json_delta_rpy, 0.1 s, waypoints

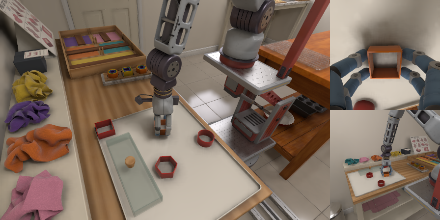R 691 125 870, 0 0 -100, -40 -92 0, 53, tips 18 -34 147, 18 35 147, -18 34 146, -18 -34 147. Base. Camera 914 527 1359, -37 -65 -67, -88 47 4

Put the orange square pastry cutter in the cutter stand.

{"arm": {"position": {"x": 1.0, "y": 0.2, "z": 0.1}, "grip": 0.27, "thumb": {"thumb_x": 0.0, "thumb_y": 9.7, "thumb_z": -1.8}, "index": {"index_x": 0.0, "index_y": -14.4, "index_z": -2.7}, "middle": {"middle_x": 0.0, "middle_y": -14.5, "middle_z": -2.8}, "ring": {"ring_x": 0.0, "ring_y": 14.1, "ring_z": -2.7}}, "base": {"forward": 0.0, "left": -0.1, "turn_left": 0.0}}
